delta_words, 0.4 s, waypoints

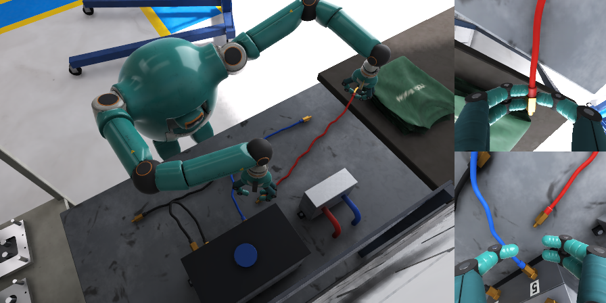R 40 923 386, -4 99 -11, 99 2 -16, 33, tips 0 -26 129, 12 24 130, -12 24 130. L 466 963 833, -1 99 15, -85 -9 52, 10, tips 0 16 129, 12 -10 130, -12 -12 130. Base. Camera 998, -4 86 52, 100 5 0

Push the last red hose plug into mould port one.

R right 26 down 6 away 19 tipaway 1 cw 25 tipleft 2 open 1t500500500i500501500m500500500 L right 0 tipaway 0 close 10t500484490i500514491m500513493 B500500500
